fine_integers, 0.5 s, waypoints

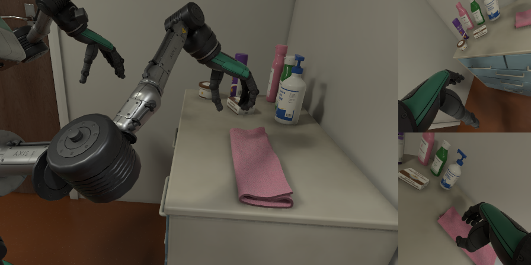R 654 -398 265, 11 -6 -99, 86 -49 13, 40, tips 15 19 124, 21 75 125, 4 74 126, -12 75 121, -28 77 109. L 514 -40 264, 0 0 -100, -100 0 0, 96, tips 15 12 123, 21 -106 124, 4 -106 125, -13 -107 122, -28 -104 102. Camera 125 -802 494, 66 62 -43, 71 -70 8
65430,-39776,26526,26238,15178,1054,4036,1493,1904,12391,2101,7459,12517,377,7420,12555,-1205,7531,12140,-2762,7730,10896,51369,-4034,26433,22213,-22212,25,9600,1511,1200,12309,2107,-10570,12422,399,-10625,12528,-1252,-10687,12156,-2813,-10441,10220

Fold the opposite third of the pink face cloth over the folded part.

54092,-35916,29089,26083,14685,1212,4023,1511,1866,12397,2040,7527,12521,389,7497,12543,-1202,7533,12137,-2755,7734,10894,51353,-4049,26443,22222,-22219,30,9600,1511,1200,12309,2106,-10570,12422,399,-10625,12528,-1252,-10686,12156,-2814,-10441,10220
